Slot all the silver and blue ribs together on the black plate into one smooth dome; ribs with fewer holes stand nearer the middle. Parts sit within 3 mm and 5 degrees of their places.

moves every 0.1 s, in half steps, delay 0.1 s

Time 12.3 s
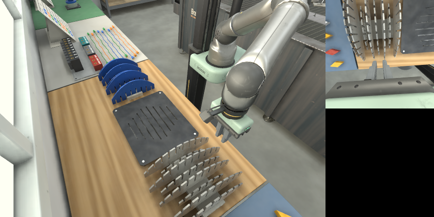C547 R542623325500600501449499586016e593546400

R524544403
R518532428
R512520454
R508508478
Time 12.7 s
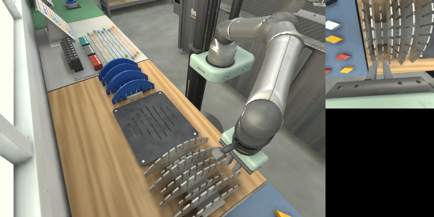C547 R547631307500600501449499586016e586562389

R502502493
hold
hold
R488502492495502507500e509508495
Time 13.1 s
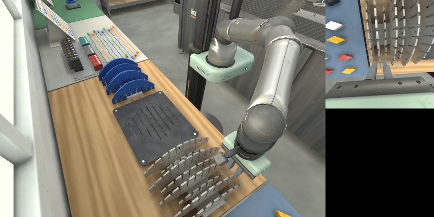C547 R547632306500600500449500586016e585565387

R470508483491502515500
R454514473488500523500
R441520466483500530500
R440530464481500531500
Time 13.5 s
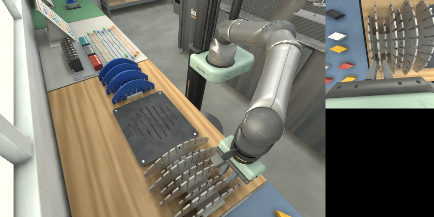C547 R540634301487599493450500586016e586568386

R445542468484500528500
R464544478490500519500
R485538491
R497522500
